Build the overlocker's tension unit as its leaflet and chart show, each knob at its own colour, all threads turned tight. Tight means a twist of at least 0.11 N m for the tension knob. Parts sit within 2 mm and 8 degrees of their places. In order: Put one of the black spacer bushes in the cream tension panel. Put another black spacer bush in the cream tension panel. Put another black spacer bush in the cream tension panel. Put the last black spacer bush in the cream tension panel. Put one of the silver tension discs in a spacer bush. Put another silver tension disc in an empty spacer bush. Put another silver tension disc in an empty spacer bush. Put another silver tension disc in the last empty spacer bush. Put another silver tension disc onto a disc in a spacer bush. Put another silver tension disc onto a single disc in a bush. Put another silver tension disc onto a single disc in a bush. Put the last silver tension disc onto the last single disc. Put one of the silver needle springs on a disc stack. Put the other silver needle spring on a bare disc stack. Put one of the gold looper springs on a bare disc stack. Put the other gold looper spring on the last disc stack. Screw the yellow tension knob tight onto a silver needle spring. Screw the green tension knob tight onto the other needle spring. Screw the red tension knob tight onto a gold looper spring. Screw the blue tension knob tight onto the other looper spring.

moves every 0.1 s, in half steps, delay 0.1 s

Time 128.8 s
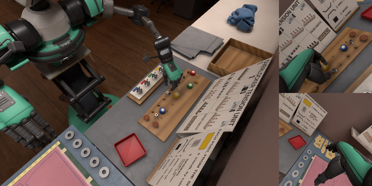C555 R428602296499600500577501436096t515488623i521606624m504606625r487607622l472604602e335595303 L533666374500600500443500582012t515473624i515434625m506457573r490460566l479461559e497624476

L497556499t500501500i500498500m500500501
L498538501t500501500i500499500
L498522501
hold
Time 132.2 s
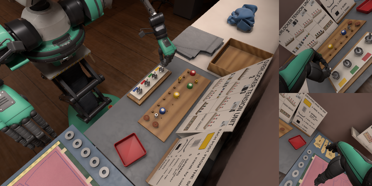C555 R428602296499600501577501436096t515488623i521606624m504606625r487607622l472604602e335595303 L529654409500600500443500582004t516467624i516442625m507455563r490457556l478458551e484595508

hold
hold
hold
hold
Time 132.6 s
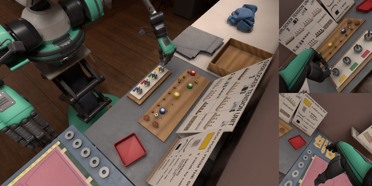C555 R428602296499600500577501436096t515488623i521606624m504606625r487607622l472604602e335595303 L529654410500600500443500582004t516467624i516442625m507455563r490457556l478458551e484594508

hold
L498502501
L494504502
L491506504
L493506503
L497506503
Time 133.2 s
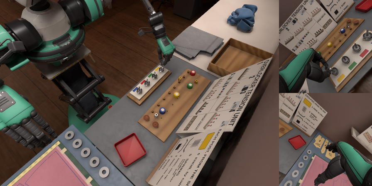C555 R428602296499600500577501436096t515488623i521606624m504606625r487607622l472604602e335595303 L528656411500600500443500582004t516467624i516442625m507455563r490457556l478458551e483594509

L501506502
L500508500
L499508498
L500510500
